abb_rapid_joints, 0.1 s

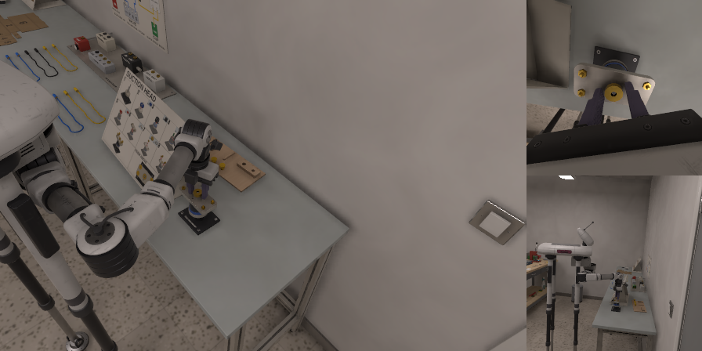R joints 110 97 -84 126 -80 91 8, 503 -277 127, -1 1 -100, 15 -99 -1, 35. Torso joints 674. Base. Camera -53 -735 935, 64 29 -71, 50 -86 10
MoveAbsJ [110.0,97.0,-84.2,126.1,-80.4,91.1,8.0], vmax, fine, tool0;
g_MoveTo 35.0;
Set_torso [673.7];
Set_base [0.0,0.0,0.0];

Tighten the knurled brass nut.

MoveAbsJ [109.9,95.2,-83.3,126.0,-81.1,92.7,-18.9], vmax, fine, tool0;
g_MoveTo 0.0;
Set_base [-0.1,-0.1,0.0];
